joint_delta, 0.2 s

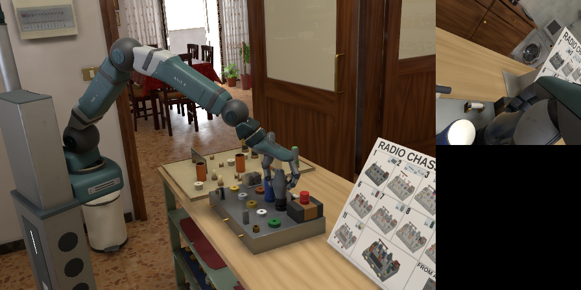R joints 65 35 89 18 -2, 353 -585 947, -1 -2 -100, 45 -89 1, 35, tips 15 21 124, 21 70 125, 4 71 125. Torso joints 582. Base. Camera -461 -1239 1422, 64 70 -32, 72 -69 -8

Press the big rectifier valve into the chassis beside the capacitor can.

R499500502497501485t501528492i500483496m501490497 B500500500
